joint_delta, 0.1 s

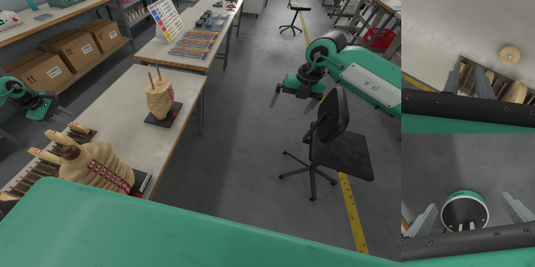R joints 82 41 -75 97 -94 101 -120, 611 -208 1054, 0 0 -100, -9 -100 0, 110. L joints 112 100 -120 92 -84 66 -93, 454 687 952, 30 -12 -95, -95 -13 -28, 26. Torso joints 672. Base. Camera 127 18 1454, 59 13 -80, 22 -98 0

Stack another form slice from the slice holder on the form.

L478448480344621564332500 B500500500
